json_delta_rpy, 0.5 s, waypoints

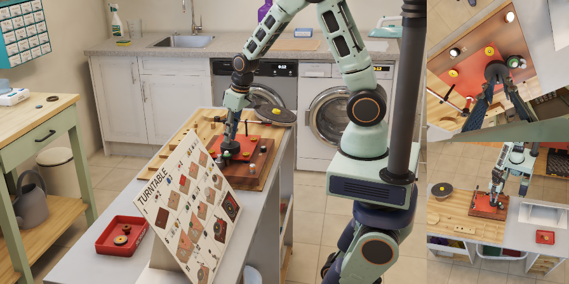R 493 -51 144, 25 -1 -97, 9 100 1, 22. Base. Camera -154 1291 803, 43 -80 -42, -89 -45 -6

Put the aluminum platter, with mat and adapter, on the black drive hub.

{"arm": {"position": {"x": -0.2, "y": -0.1, "z": 19.0}, "rotation": {"roll": 0.1, "pitch": 0.0, "yaw": 0.0}}, "base": {"forward": 0.0, "left": -0.3, "turn_left": 0.0}}
